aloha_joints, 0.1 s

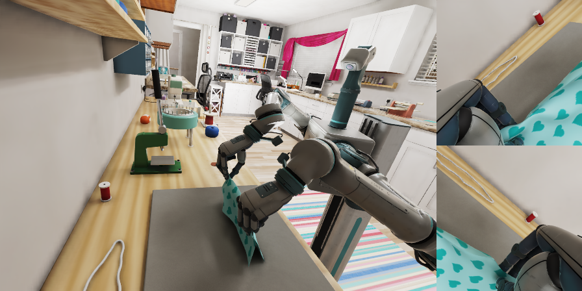R joints 123 -19 83 70 67 80 -134, 439 306 118, 2 1 -100, 91 42 3, 1, tips 17 37 120, 25 53 120, 6 53 122, -8 29 64, -17 31 57. L joints 111 121 95 130 -74 -98 61, 363 482 91, 2 1 -100, -91 -42 -2, 1, tips 15 -30 121, 22 -45 118, 6 -45 122, -8 -29 65, -17 -31 56. Torso joints 626. Camera 402 848 431, 13 -92 -37, -98 -19 11
[1.934, 2.121, 1.662, 2.265, -1.288, -1.717, 1.060, 0.01, 0.015, -0.030, 0.121, 0.022, -0.045, 0.118, 0.006, -0.045, 0.122, -0.008, -0.029, 0.065, -0.017, -0.031, 0.056, 2.143, -0.328, 1.446, 1.223, 1.164, 1.404, -2.331, 0.01, 0.017, 0.037, 0.120, 0.025, 0.053, 0.120, 0.006, 0.053, 0.122, -0.008, 0.029, 0.064, -0.017, 0.031, 0.057, 0.626]

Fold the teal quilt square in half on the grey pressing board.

[1.967, 2.072, 1.663, 2.219, -1.320, -1.666, 1.006, 0.00, 0.016, -0.044, 0.116, 0.020, -0.041, 0.116, 0.005, -0.038, 0.118, -0.008, -0.029, 0.063, -0.016, -0.031, 0.058, 2.172, -0.333, 1.465, 1.192, 1.139, 1.429, -2.334, 0.00, 0.017, 0.052, 0.115, 0.022, 0.044, 0.117, 0.005, 0.045, 0.118, -0.008, 0.029, 0.064, -0.017, 0.031, 0.058, 0.627]
